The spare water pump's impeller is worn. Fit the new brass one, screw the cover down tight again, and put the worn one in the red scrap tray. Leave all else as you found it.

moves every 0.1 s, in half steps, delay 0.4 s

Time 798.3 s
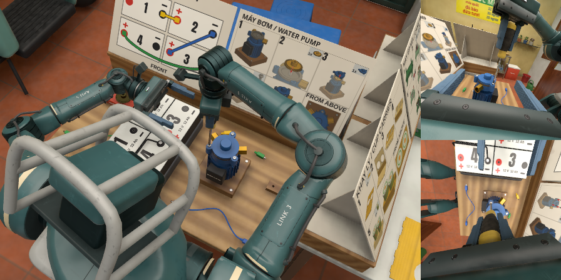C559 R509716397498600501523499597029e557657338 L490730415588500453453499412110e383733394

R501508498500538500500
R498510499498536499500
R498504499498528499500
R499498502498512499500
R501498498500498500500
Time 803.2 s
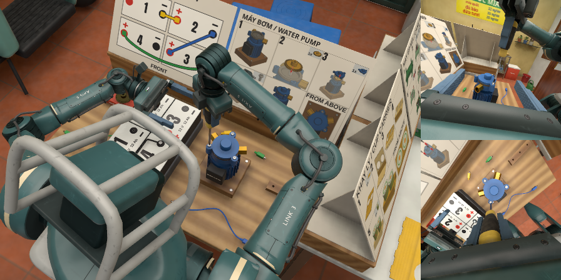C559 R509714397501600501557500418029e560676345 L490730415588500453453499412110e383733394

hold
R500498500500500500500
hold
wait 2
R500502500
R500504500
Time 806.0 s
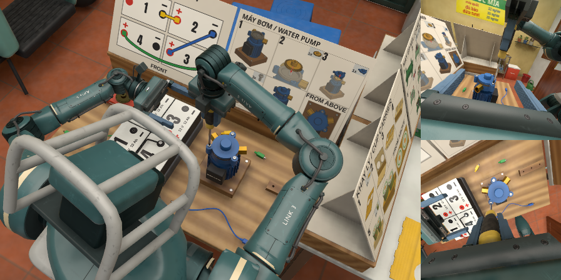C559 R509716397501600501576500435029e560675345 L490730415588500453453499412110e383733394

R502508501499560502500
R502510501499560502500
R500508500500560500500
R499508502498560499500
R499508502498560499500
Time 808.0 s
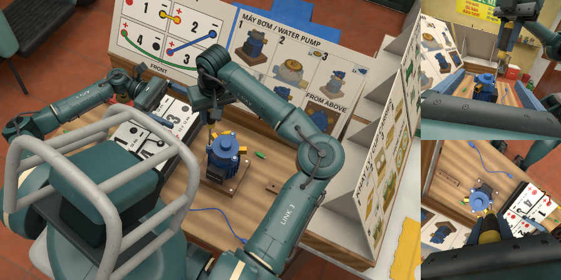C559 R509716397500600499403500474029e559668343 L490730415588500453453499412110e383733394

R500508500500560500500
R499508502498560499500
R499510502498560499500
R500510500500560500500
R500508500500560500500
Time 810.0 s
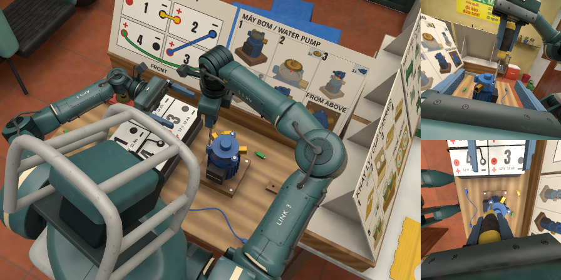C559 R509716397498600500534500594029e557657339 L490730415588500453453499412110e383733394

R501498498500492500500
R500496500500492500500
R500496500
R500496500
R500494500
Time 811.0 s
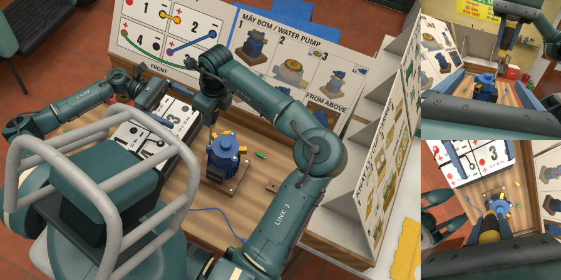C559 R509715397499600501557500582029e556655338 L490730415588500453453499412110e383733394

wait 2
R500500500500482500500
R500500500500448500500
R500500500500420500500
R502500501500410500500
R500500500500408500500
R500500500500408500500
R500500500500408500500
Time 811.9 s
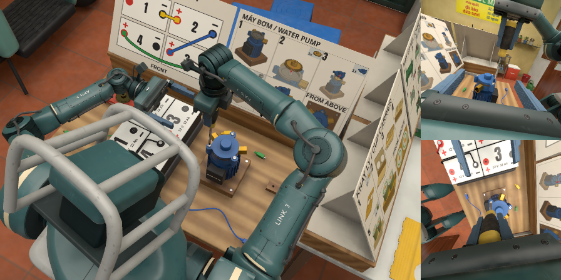C559 R509715397498600501542500591029e556656338 L490730415588500453453499412110e383733394

R500500500500408500500
R500500500500408500500
R501500498502408501500
R501500498502406501500
R500498500500406500500
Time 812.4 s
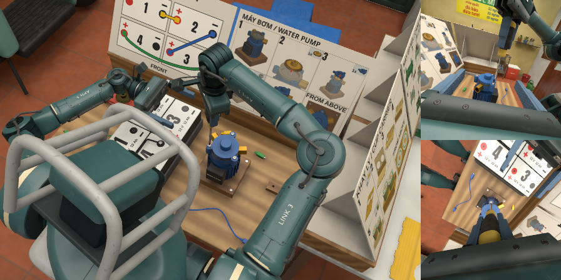C559 R509715397498600499461500592029e558662340 L490730415588500453453499412110e383733394

R500500500500408500500
R500500500500408500500
R500500500500410500500
R500500500500408500500
R500500500500406500500
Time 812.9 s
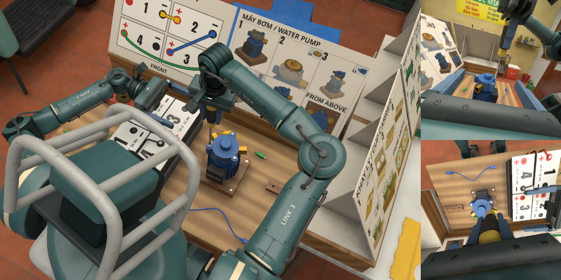C559 R509715397499600499405500530029e559667342 L490730415588500453453499412110e383733394

R500500500500408500500e499506502
R499500502500408500500
R500498500500406500500
R500498500500406500500
R500500500500408500500
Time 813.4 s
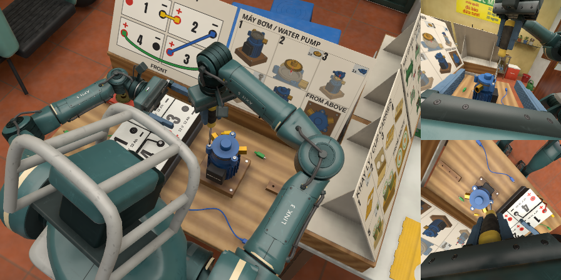C559 R509715397501600499415500448029e560671343 L490730415588500453453499412110e383733394

R498500499500408500500
R501500498500408500500
R500500500500408500500
R500500500500408500500
R500500500500406500500
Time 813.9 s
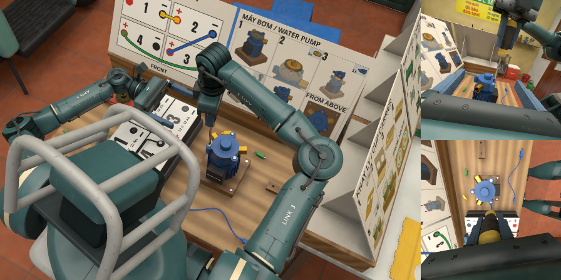C559 R509715397501600500483500401029e560673344 L490730415588500453453499412110e383733394

R500498500500406500500e502496499
R501500498500426500500e502482494
R500500500500462500500
hold
hold
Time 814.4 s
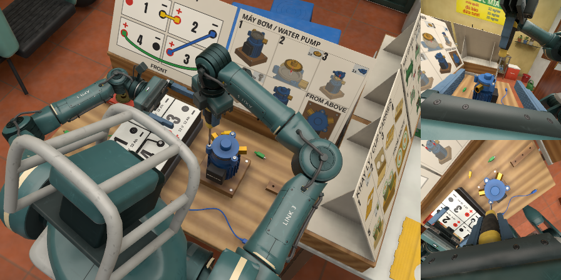C559 R509715397501600501563500423029e560676345 L490730415588500453453499412110e383733394

R500500500500500500500
hold
hold
hold
hold
hold
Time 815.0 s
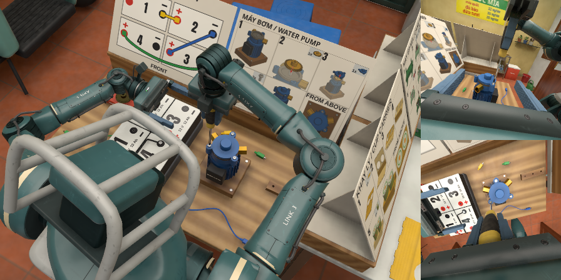C559 R509715397501600501586500448029e561674344 L490730415588500453453499412110e383733394

hold
R498498501
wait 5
R500502500
R502504499
R502506499
R500504500
R500504500
R500506500
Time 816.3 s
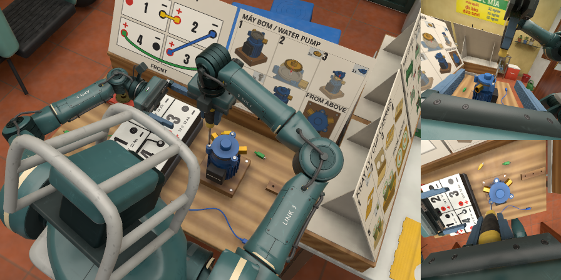C559 R509715397501600501586500448029e560674344 L490730415588500453453499412110e383733394

R500506500
R500506500
hold
hold
hold
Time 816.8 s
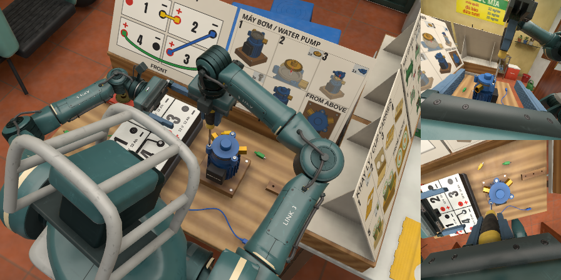C559 R509716397501600502586500448029e561675344 L490730415588500453453499412110e383733394

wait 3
R500508500
hold
R499508502498510499500
R499508502498532499500
R500508500500552500500
R500508500500560500500
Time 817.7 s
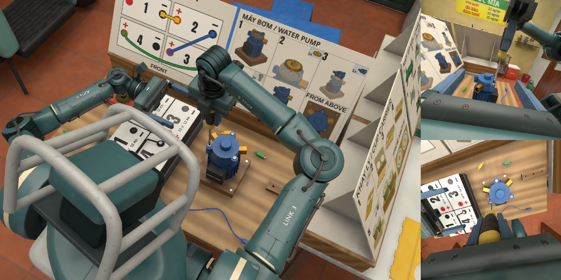C559 R509716397501600502586500448029e561675344 L490730415588500453453499412110e383733394

R500508500500560500500
R500510500500558500500
R500510500500560500500
R502508501499560502500
R502508501499560502500
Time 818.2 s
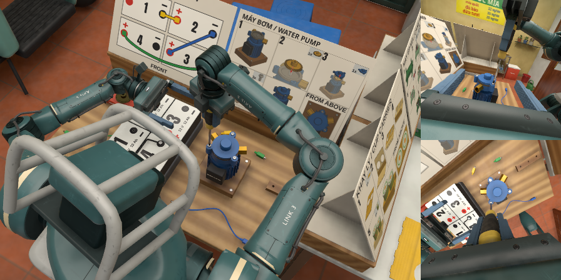C559 R509716397501600501561500421029e560674344 L490730415588500453453499412110e383733394

R500508500500560500500
R501508498500560500500
R500510500500560500500
R499508502498560499500
R499508502498558499500
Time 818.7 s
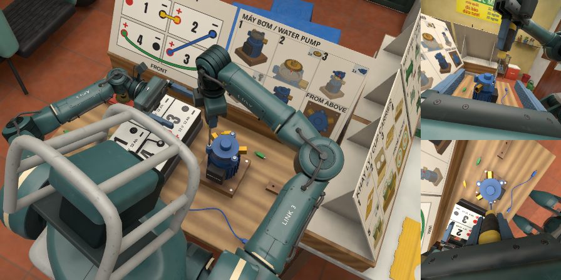C559 R509716397501600500511500401029e560672344 L490730415588500453453499412110e383733394

R500510500500560500500
R500508500500560500500
R500508500500560500500
R500510500500560500500
R500510500500560500500
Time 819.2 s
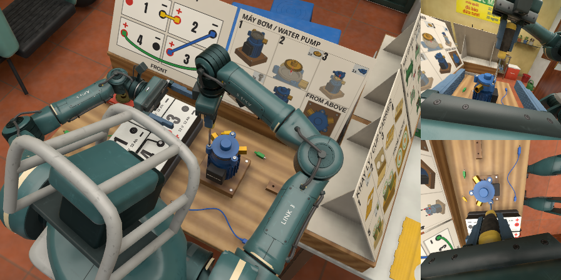C559 R509716397502600499459500409029e560670343 L490730415588500453453499412110e383733394

R500508500500560500500
R500508500500560500500
R500508500500560500500
R502510501499560502500
R501510502498560501500
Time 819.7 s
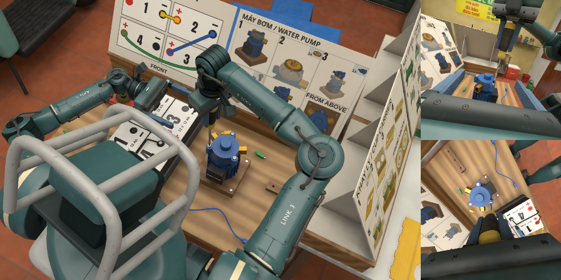C559 R509716397501600499421501439029e559669343 L490730415588500453453499412110e383733394

R499508502498560499500
R501508498500560500500
R500508500500560500500
R500510500500560500500
R499510502498560499500
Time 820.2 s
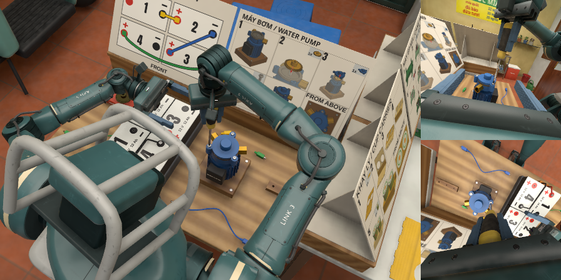C559 R509716397500600498400500494029e559666342 L490730415588500453453499412110e383733394

R500508500500560500500
R500508500500560500500
R500510500500560500500
R499510502498560499500
R499510502498560499500
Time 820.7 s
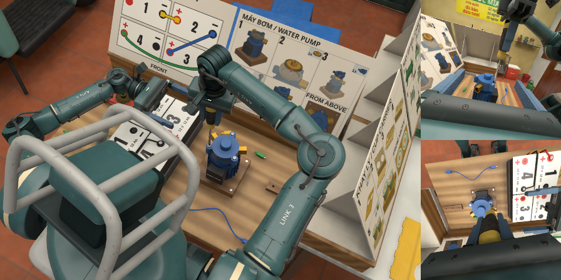C559 R509716397499600499409500542029e559665341 L490730415588500453453499412110e383733394

R500508500500560500500
R500508500500560500500
R500510500500560500500
R500510500500560500500
R500510500500560500500
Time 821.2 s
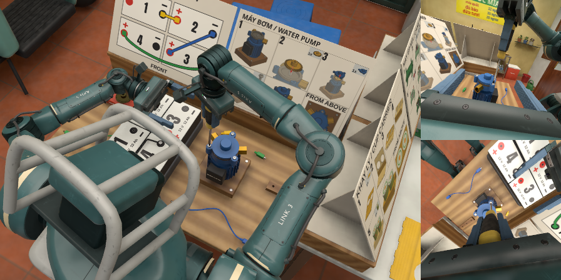C559 R509716397499600499444500583029e558662340 L490730415588500453453499412110e383733394

R503508503498560501500
R499510502498560499500
R501510498500560500500
R502510499500560500500
R501508498500560500500
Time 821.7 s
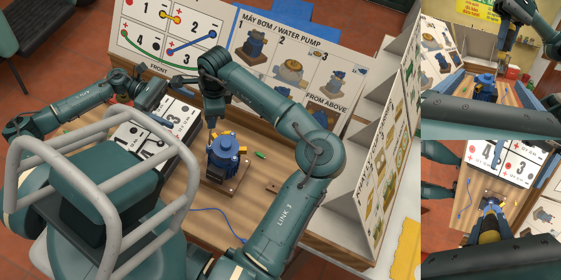C559 R509716397499600500500500600029e557658339 L490730415588500453453499412110e383733394

R499504502498548499500
R499500502498520499500
R499498502498500499500
R501498498500492500500
R500498500500492500500
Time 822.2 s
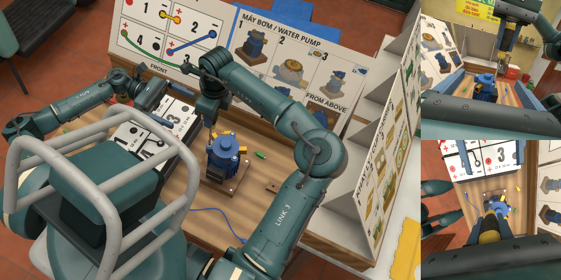C559 R509716397499600501551500586029e556655338 L490730415588500453453499412110e383733394

R502496501
R500496500
R500494500
hold
hold
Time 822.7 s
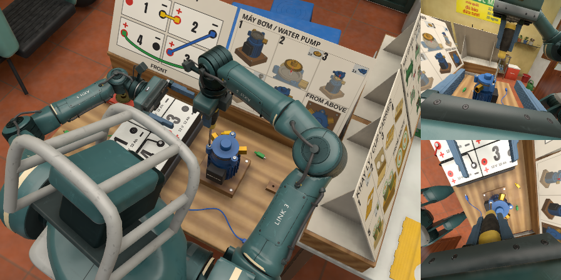C559 R509716397498600501552500585029e556655338 L490730415588500453453499412110e383733394

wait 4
R500498500
R500498500500482500500
R500498500500448500500
R500500500500420500500
R500502500500410500500
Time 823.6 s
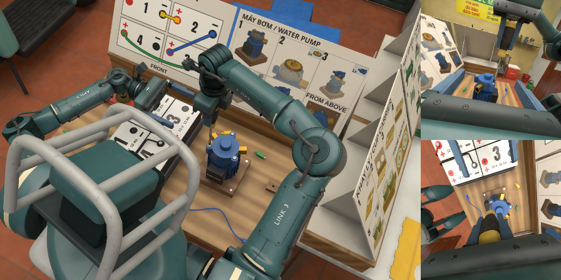C559 R509715397499600500552501586029e556655338 L490730415588500453453499412110e383733394

R498500499500408500500
R500500500500406500500
R500500500500408500500
R501500496502408501500
R501500496502408501500
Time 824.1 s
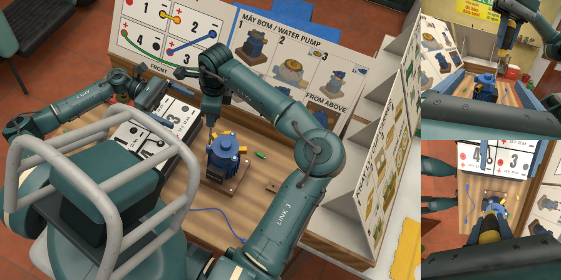C559 R509715397498600500504501600029e557658339 L490730415588500453453499412110e383733394

R501500498500408500500
R502500501500408500500
R500500500500406500500
R502500501500408500500
R500500500500408500500
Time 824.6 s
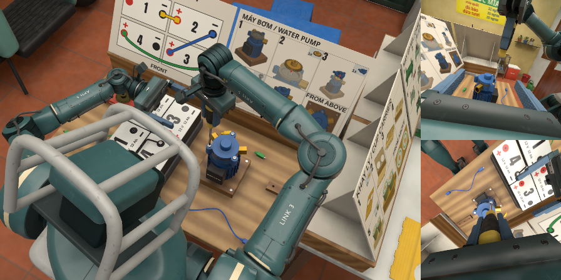C559 R509715397499600499427500568029e559664341 L490730415588500453453499412110e383733394

R499500502500408500500
R500500500500408500500
R500498500500408500500
R500500500500406500500e499506502
R500500500500408500500
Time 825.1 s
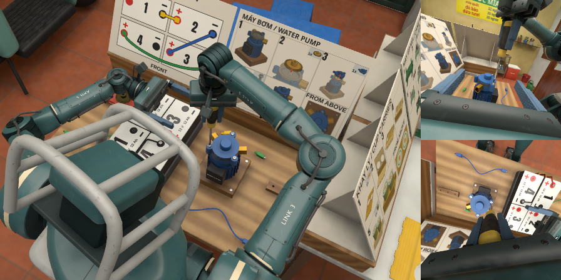C559 R509715397500600499400500490029e560668342 L490730415588500453453499412110e383733394

R500498500500408500500
R498498499500408500500
R500500500500408500500
R500500500500408500500
R500500500500408500500
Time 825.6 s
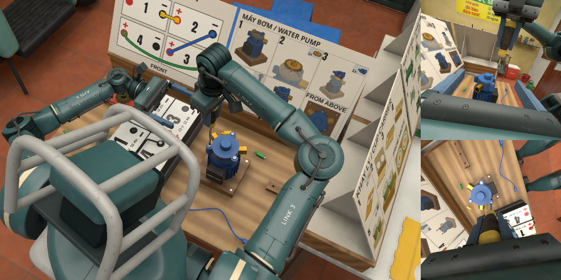C559 R509715397501600499442500418029e560671343 L490730415588500453453499412110e383733394

R500500500500406500500
R500500500500408500500
R500500500500408500500
R500500500500406500500
R500500500500424500500e501492498
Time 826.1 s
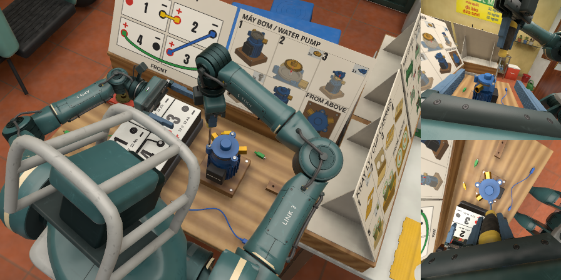C559 R509715397501600501523500403029e560674344 L490730415588500453453499412110e383733394

R500500500500460500500
R500498500
hold
hold
hold
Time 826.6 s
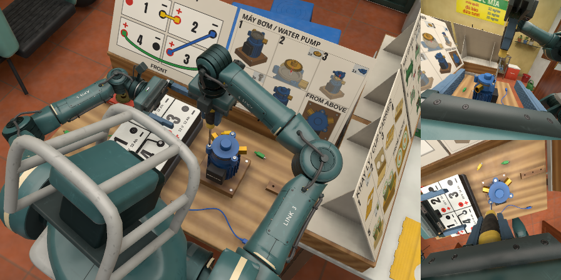C559 R509715397500600501587500450029e561676345 L490730415588500453453499412110e383733394

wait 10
R499502502
R499504502
R500504500
R501504498
R500506500
R500506500
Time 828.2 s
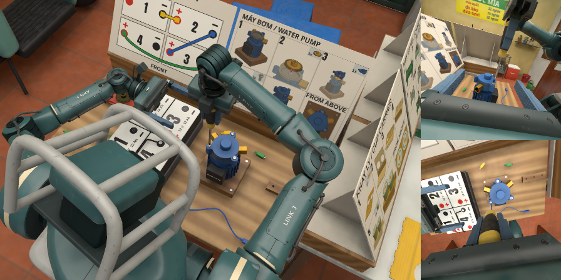C559 R509715397500600501589500454029e561676344 L490730415588500453453499412110e383733394

R500506500
hold
hold
hold
hold
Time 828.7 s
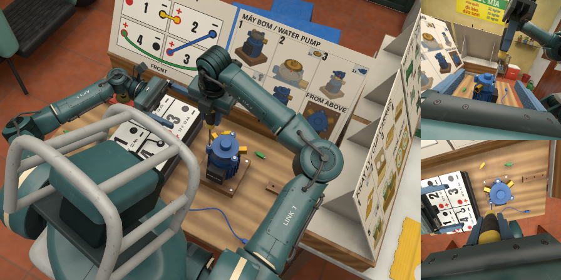C559 R509716397500600502589500454029e561676344 L490730415588500453453499412110e383733394

hold
hold
R500508500
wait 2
R499510502498510499500
R499510502498532499500
R500508500500550500500
R500508500500558500500
R500508500500560500500
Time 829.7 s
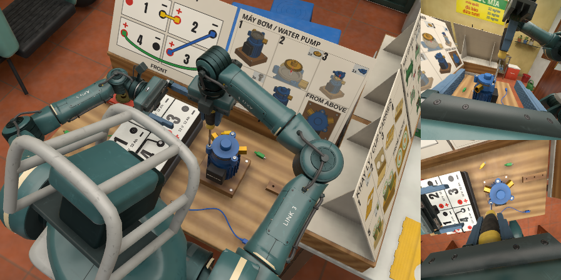C559 R509716397500600502589500453029e561676344 L490730415588500453453499412110e383733394

R500510500500560500500
R500510500500560500500
R500508500500560500500
R500508500500560500500
R500510500500560500500
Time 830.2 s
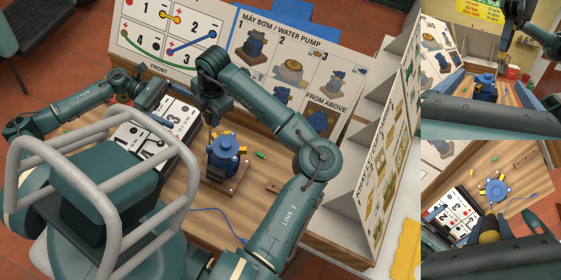C559 R509716397501600501558500419029e560675345 L490730415588500453453499412110e383733394

R502510501499560502500
R502510501499560502500
R498508499500560500500
R499508502498560499500
R499508502498560499500
